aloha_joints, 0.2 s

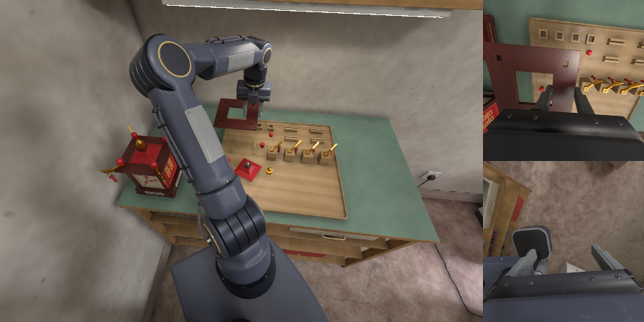R joints 28 1 1 83 -18 87 -28, 342 -463 347, 0 0 -100, 0 -100 0, 110. L joints 97 24 68 88 -41 74 31, 316 560 202, 0 0 -100, 83 -56 0, 42. Torso joints 480. Base. Head 62 55. Camera 5 64 723, 27 51 -82, 88 -47 0
[1.700, 0.426, 1.190, 1.540, -0.715, 1.291, 0.546, 0.38, 0.484, 0.017, 0.012, 1.446, -0.311, 1.519, -0.481, 1.00, 0.480, 0.000, 0.000, 0.000, 1.081, 0.959]

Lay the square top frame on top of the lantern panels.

[1.727, 0.456, 1.162, 1.429, -0.718, 1.340, 0.432, 0.29, 0.484, 0.017, 0.012, 1.446, -0.311, 1.518, -0.480, 1.00, 0.480, 0.000, 0.000, 0.000, 1.081, 0.959]
